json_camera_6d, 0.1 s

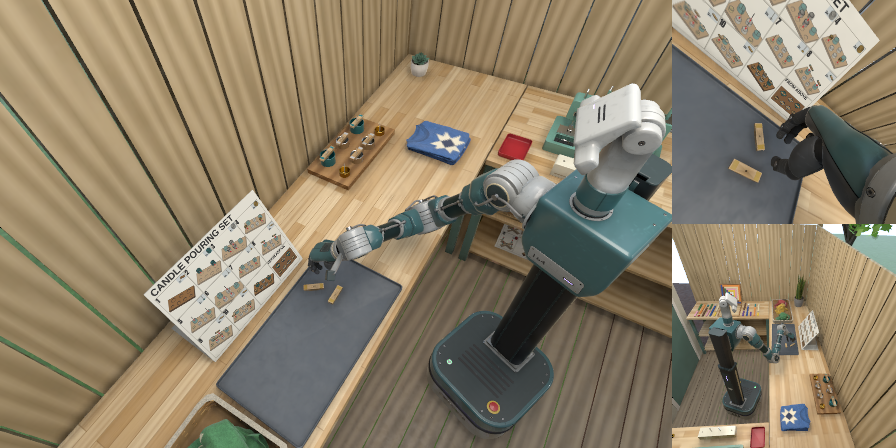R -35 144 1262, 7 61 79, -87 -35 35, 28, tips 15 25 125, 24 68 125, 6 68 125, -10 40 66, -22 39 59. Base. Camera 1187, -6 -61 -79
{"arm": {"position": [-0.035, 0.144, 1.262], "rotation": [-0.494, 0.707, -0.507, -0.867, -0.353, 0.352], "gripper": 0.028, "thumb": [0.015, 0.025, 0.125], "index": [0.024, 0.068, 0.125], "middle": [0.006, 0.068, 0.125], "ring": [-0.010, 0.040, 0.066], "little": [-0.022, 0.039, 0.059]}, "base": [0.000, 0.000, 0.000]}

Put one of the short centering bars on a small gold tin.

{"arm": {"position": [-0.035, 0.143, 1.263], "rotation": [-0.494, 0.707, -0.506, -0.866, -0.353, 0.353], "gripper": 0.028, "thumb": [0.015, 0.025, 0.125], "index": [0.024, 0.068, 0.125], "middle": [0.006, 0.068, 0.125], "ring": [-0.010, 0.040, 0.065], "little": [-0.021, 0.039, 0.059]}, "base": [-0.007, 0.035, 0.002]}
